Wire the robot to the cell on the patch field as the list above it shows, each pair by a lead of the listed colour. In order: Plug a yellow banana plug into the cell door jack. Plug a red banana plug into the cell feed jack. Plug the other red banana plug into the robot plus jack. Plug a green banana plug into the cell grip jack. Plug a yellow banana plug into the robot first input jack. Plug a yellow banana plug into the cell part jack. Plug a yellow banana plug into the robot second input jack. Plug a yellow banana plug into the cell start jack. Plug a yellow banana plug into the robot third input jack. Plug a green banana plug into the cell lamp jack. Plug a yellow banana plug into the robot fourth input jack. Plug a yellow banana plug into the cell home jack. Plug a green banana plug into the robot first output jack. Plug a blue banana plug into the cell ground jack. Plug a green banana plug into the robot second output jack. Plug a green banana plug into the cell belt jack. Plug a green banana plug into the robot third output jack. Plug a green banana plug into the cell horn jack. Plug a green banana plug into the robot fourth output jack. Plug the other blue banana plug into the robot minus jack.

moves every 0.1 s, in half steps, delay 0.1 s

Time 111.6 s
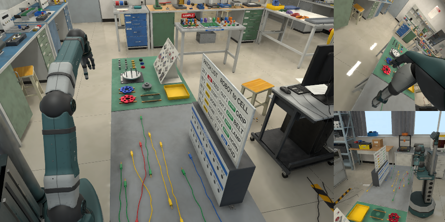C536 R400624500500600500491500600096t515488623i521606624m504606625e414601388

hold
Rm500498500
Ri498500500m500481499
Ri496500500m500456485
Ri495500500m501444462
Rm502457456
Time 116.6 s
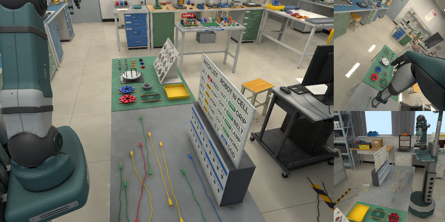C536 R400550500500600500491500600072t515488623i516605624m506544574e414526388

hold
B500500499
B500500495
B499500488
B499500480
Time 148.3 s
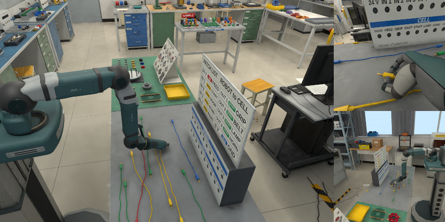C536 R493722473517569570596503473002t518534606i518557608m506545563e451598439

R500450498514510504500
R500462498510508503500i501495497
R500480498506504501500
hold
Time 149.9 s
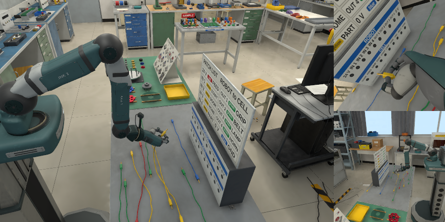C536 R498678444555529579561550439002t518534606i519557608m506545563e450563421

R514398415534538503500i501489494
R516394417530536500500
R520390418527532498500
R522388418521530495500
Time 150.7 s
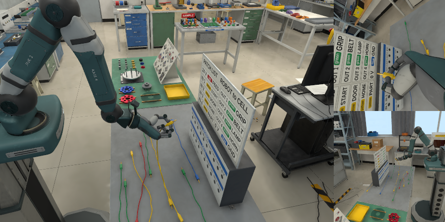C536 R506633411585502553536571439002t518534606i518557608m506545563e424529401

R526388419518526490500
R524388421516524490500
R523388425516522490500
R519392436518520490500
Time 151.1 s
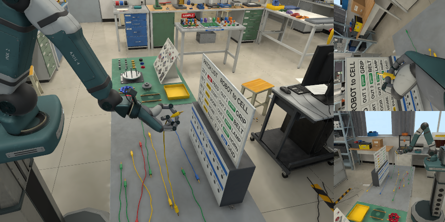C536 R511609395592491538531576442002t518534606i518557608m506545563e406520396

R496408483515510492500
R473428530511498494500
R474456537507494495500
R489484519t501509495i502491494
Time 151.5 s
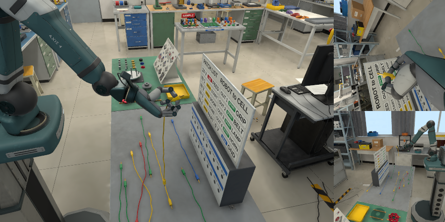C536 R508594396592484535533579449002t518534606i518557608m506545563e391516397

Rt501508496i502492495
Rt501505498i501495497m500500499
hold
hold
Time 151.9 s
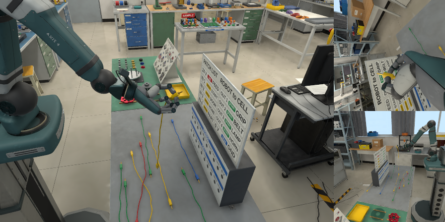C536 R508594396592483535534579449002t518534606i519557608m507545562e391516397

R498500500
R500500500
hold
R498498502
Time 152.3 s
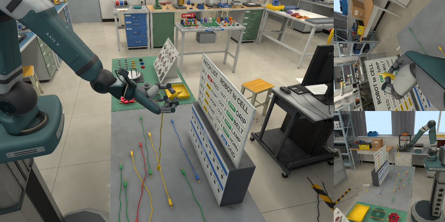C536 R508594396592483535534579449002t518534606i518557608m507545562e391516397

hold
R500500500
R499500504500498500500
R488500541500490500500
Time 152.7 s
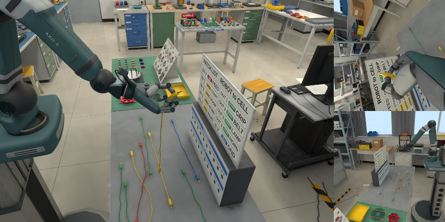C536 R508594396592483535534579449002t518534606i518557608m507545562e390516397

R476502583500480500500
R468504610500474500500
R468504619500472500500t501506497i502494496
R472502623500470500500t501507497i502493496
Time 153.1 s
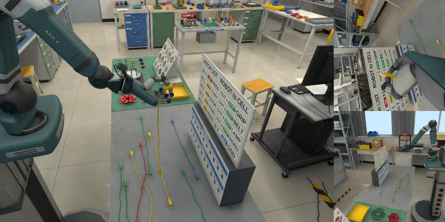C536 R502594416586483549541579455002t518534606i519557608m507545562e387515399

R473502625500470500500t501508496i502492495
R468504625500470500500t501509496i501491495
R462504624500470500500t501510495i501490494
R456504621500470500500t501511495i501489493
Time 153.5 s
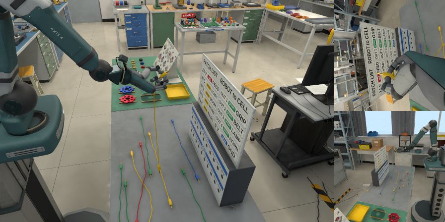C536 R496595440574483565549579464002t518534606i520557608m507545562e387515401

R450504620500470500500
R442502619500470500500
R436500618500468500500
R429498615500468500500
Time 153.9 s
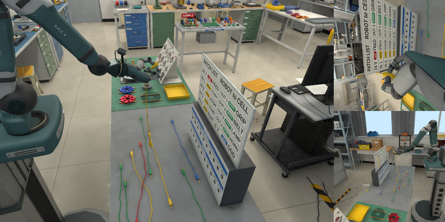C536 R485595463560483578556579474002t518534606i521557608m507545562e387515403

R425496610500468500500
R423496608500470502500
R422500606500470502500
R421502608500470500500
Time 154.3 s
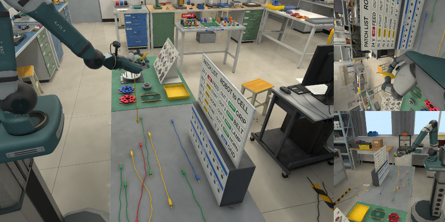C536 R470595484543484589559579486002t518534606i521557608m507545562e385515405

R423504608500470500500
R429502611500470500500
R433502613500472500500
R436504616500474500500
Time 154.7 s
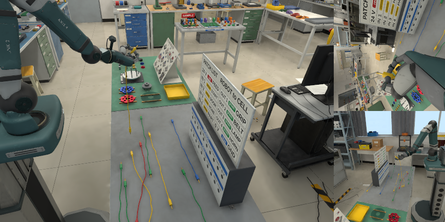C536 R456595506526483595561579497002t518534606i521557608m507545562e387517412

R438506618500474500500
R445512613500478500500
R455520602500482500500t502511494
R467538584500486500500
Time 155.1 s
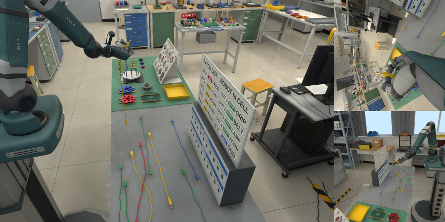C536 R446598528511483598561579506002t518534606i521557608m507545562e391520424

R478556568500490500500
R494568540
R513568510500500500500
R531552466500508500500t502509496i499490494
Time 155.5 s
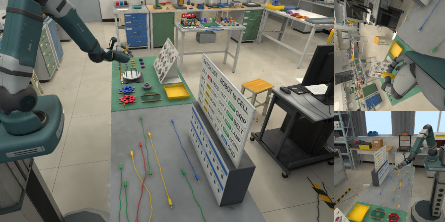C536 R444610537508484598560579509002t519534606i521557608m507545562e396527437

R546532432500514500500t502506497i498493496
R557520411500518500500t502505498i499495497
R562518408500520500500
R562524408500520500500t500506497
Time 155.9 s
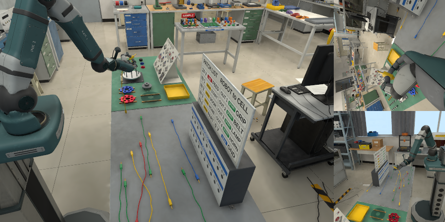C536 R455616521519484597561579502002t520534607i518557608m507545562e401527434

R558530407498520502500t500508496i501493496
R556548411491520505500t500509496
R554568419483518508500t501510495i502491495
R551590429476514511500t501511495i502490495
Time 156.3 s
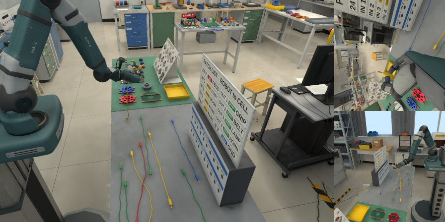C536 R466625504532490594558580489002t519534607i518557608m507545562e407529432

R546602436474512514500t501511494i502490494
R545606440473512516500
R547606444473512518500
R554606451477512519500
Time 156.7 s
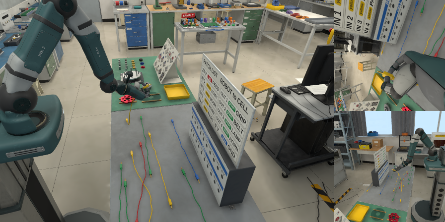C536 R475647492539511591548582470002t520534607i518557608m507545562e418536436

R560606460482512515500
R567608469486512514500
R573610474488512512500
R572614478490512513500
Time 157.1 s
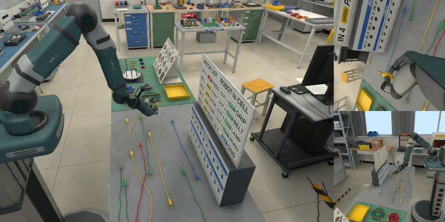C536 R488670486544524586537583458002t520534607i518557608m507545562e432551439

R570614480492512511500
R567612484494512511500
R569610486494510511500
R574596491495510509500
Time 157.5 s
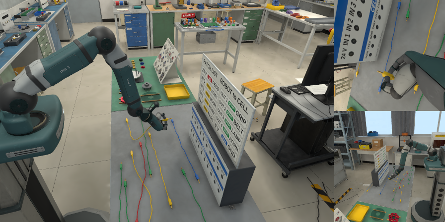C536 R502694483549532581526583451002t520534607i518557608m507545562e444571441

R577580497495508507500
R578558503497506506500
R576542507497506504500
R564526507
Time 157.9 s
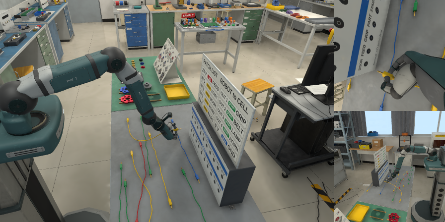C536 R517708484551536578521583448002t520534607i518557608m507545562e449587440

R550516505500504502500t499511494
R532508503
R518504501t499508496i502492496
Rt499505497i501495497
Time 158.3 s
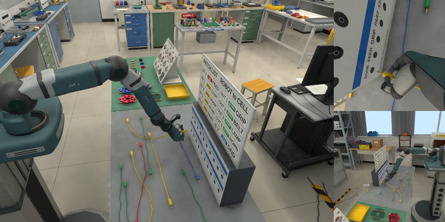C536 R525710485552537577519583447002t519534607i519557608m507545562e450592439

hold
hold
hold
hold
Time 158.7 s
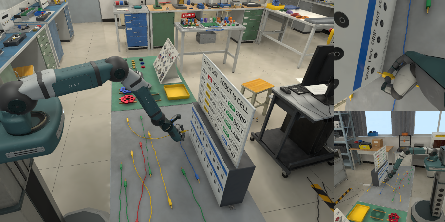C536 R525710485552537577519583447002t518534606i518557608m507545562e451592439

R502500498
hold
hold
R500498500500500500500
hold
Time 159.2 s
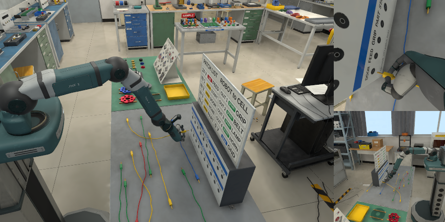C536 R525710485552537577519583447002t518534606i518557608m507545562e451592439

Rm500500501
R504500499501498496500t500506497i501494497
R510500499499496490500
R514498500500496488500
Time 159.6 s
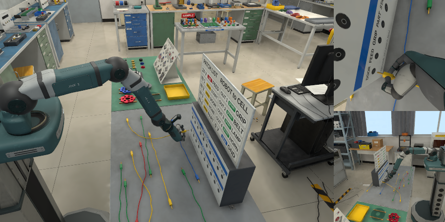C536 R526710485552535578522582448002t518534606i518557608m507545563e451593439

R514498502501496490500
R512500502
R508504501
R508504501
